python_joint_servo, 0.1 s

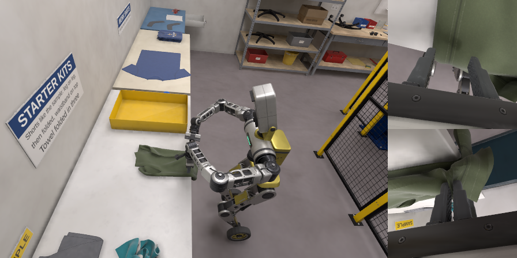R joints 58 58 -70 107 -77 48 -44, 447 -117 852, 16 73 -67, -98 21 0, 5. L joints 91 18 -98 87 -89 83 -111, 463 41 856, 0 0 -100, 1 -100 0, 49. Torso joints 346. Base. Camera 584 882 2010, -10 -72 -68, -99 4 11
right.servo_j([1.006, 1.007, -1.221, 1.861, -1.341, 0.839, -0.774])
right.gripper.move(0.005)
left.servo_j([1.592, 0.322, -1.713, 1.516, -1.547, 1.441, -1.936])
left.gripper.move(0.049)
torso.move(0.346)
base.move(0.000, 0.000, 0.000)

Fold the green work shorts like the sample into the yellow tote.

right.gripper.move(0.007)
left.servo_j([1.593, 0.319, -1.711, 1.510, -1.545, 1.442, -1.940])
